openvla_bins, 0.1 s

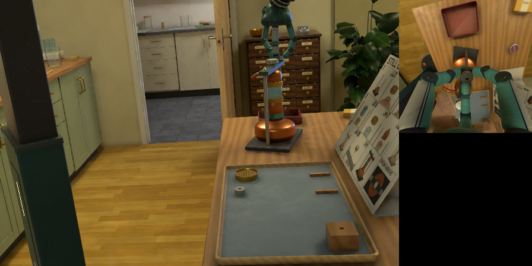R 248 -247 1443, 9 95 31, 69 16 -70, 28, tips 0 -20 152, 21 12 152, -20 11 152. Base. Camera 484, -9 -95 -30

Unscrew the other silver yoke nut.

128 128 128 128 128 128 64 128 128 128 127 127 129 128 128 128 128 128 128
